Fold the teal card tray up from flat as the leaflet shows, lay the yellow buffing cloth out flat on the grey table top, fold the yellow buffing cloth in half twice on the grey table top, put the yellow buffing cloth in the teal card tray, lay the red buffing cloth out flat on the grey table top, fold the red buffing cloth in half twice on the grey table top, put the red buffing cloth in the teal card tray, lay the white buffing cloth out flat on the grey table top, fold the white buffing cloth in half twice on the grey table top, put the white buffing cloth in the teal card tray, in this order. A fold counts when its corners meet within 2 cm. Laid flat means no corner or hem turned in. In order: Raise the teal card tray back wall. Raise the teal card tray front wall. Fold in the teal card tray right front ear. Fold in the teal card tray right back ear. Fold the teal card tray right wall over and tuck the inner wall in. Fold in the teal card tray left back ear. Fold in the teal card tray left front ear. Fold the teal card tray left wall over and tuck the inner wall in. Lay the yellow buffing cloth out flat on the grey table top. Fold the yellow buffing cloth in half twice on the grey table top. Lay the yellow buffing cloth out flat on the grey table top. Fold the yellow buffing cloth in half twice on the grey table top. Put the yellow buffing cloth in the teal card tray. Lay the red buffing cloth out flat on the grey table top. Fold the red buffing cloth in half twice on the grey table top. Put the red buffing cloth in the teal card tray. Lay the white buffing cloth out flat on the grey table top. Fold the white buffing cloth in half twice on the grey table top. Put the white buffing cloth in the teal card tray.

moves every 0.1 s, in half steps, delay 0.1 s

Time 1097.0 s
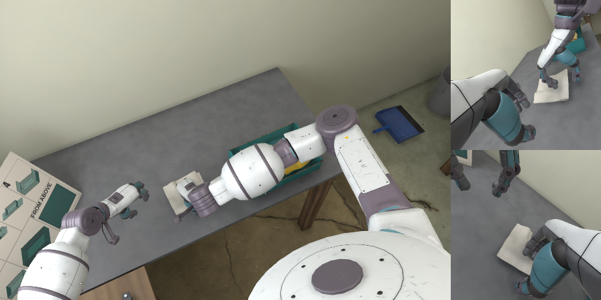C559 R452810381502600497450503587051t521522653i530594655m506594654e568719397 L408792373512597521452524415038t521471653i530413655m506413655e376723231

hold
hold
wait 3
R500502500
hold
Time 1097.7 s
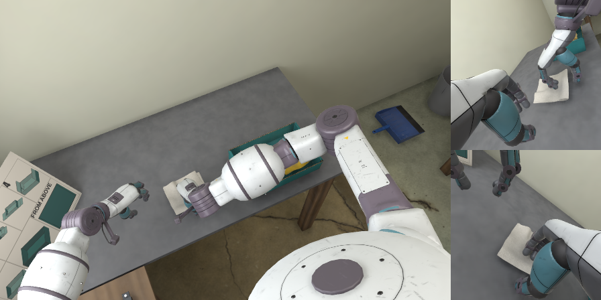C559 R452811381502600498450503587051t521522653i530594654m506594654e568719397 L409792373512597521452524415038t521471653i530413655m506413655e376723231

hold
R500504500
hold
R501502498
R504502493i500501500
R505502487
R508504481
R510502478
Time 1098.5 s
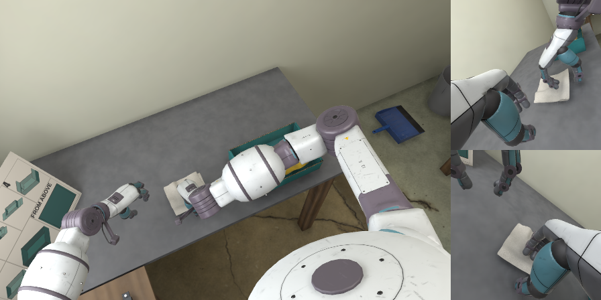C559 R453811380502600498450503587052t521522653i530595654m506594654e569719397 L409792373512597521452524415038t521471653i530413655m506413655e376723231

R512502477498502499500i500499501
R514504474i500498501
R514504471498502499500
R515504467i500497500
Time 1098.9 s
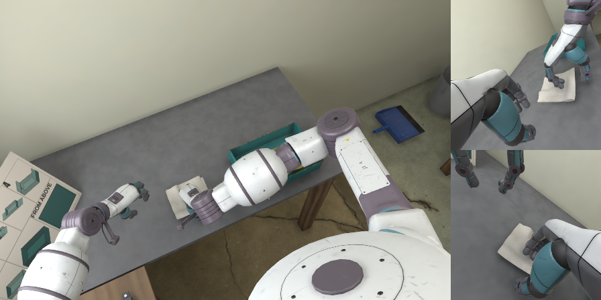C559 R455811375501600497451503587053t521522653i530596655m506594654e570721396 L409792373512597521452524415038t521471653i530413655m506413655e376723231

R515504467498502499500i500497499
R516504466i500497499
R517502464499502497500
R519502465501504498500
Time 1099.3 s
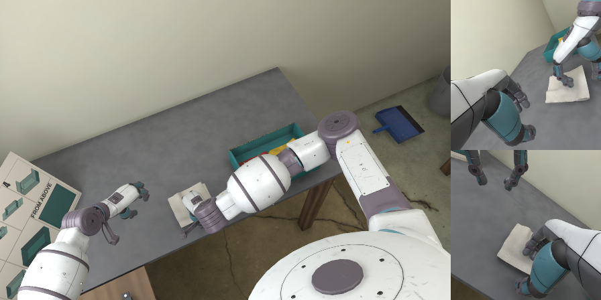C559 R458811368501600497452503588051t521522653i530594655m506594654e571724395 L409792373512597521452524415038t521471653i530413655m506413655e376723231

R517502464
R516502466498502499500
R516502466498502499500
R515502467
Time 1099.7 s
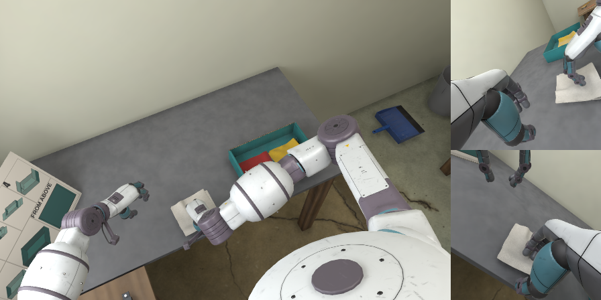C559 R462811361501600497454503589051t521522653i530593654m506594654e571727394 L408792373512597521452524415038t521471653i530413655m506413655e376723231

R515502467i499500500
R514504469498502499500i500501500
R514504471
R512502474501502498500
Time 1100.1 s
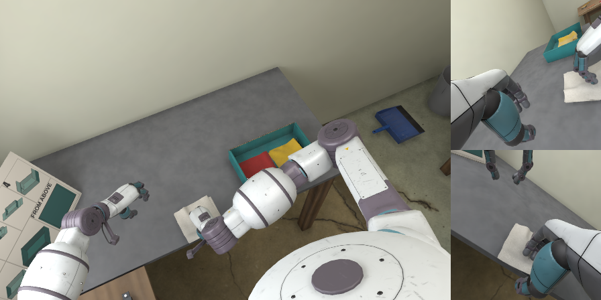C559 R465811354501600497455503589051t521522653i529594654m506594654e572730393 L408792373512597521452524415038t521471653i530413655m506413655e376723231

R510502478501502498500
R509504480i500499500
R509502484
R506502489
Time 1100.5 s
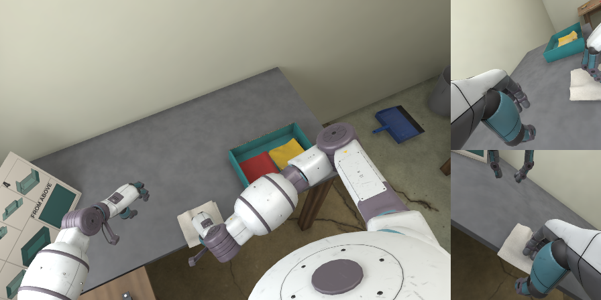C559 R467811349501600498456503590052t521522653i530595654m506594654e571733391 L408792373512597521452524415038t521471653i530413655m506413655e376723231

hold
Ri500499500
hold
Ri500498500
hold
R502496501502500501500t501499500i500499500m499501500
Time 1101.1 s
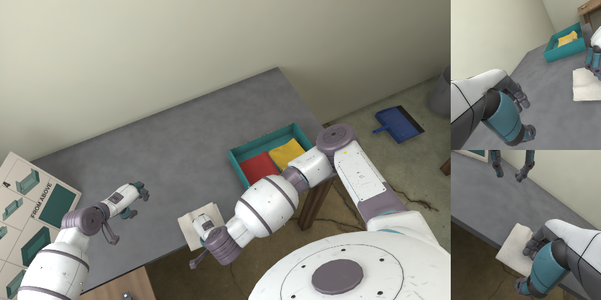C559 R468811348502600498456503590051t521522653i530594654m506594654e571733391 L409792373512597521452524415038t521471653i530413655m506413655e376723231

R505488503504502502500m500501500
R505484503506502506500t500498500i500501500m500501500
R503482499510502507500t500499500i500502500
R504490497517500507500t500499500i500502500m500501500
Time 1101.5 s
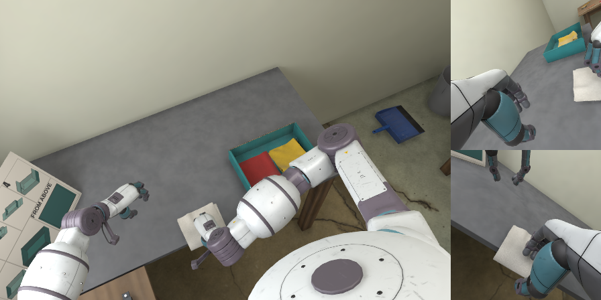C559 R468808349498600502457497590054t521521653i530594654m506595654e572733391 L409792373512597521452524415038t521471653i530413655m506413655e376723231

R502500496524500511500t500499500e483510493
R502508496527500513500t500498500i500502500m500501500
R502508496529500514500m500501500
R503510495529500514500m500501500
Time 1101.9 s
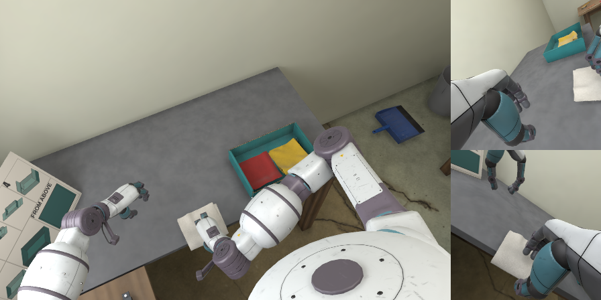C559 R468808349491598518458480588056t521520653i530596654m506596654e570735390 L408792373512597521452524415038t521471653i530413655m506413655e376723231

R502510492529500514500m500501500e474522486
R501512494529500514500t500498500i500502500m500502500
R500512496527500513500
R503516495526500512500t500498500i500502500m500502500
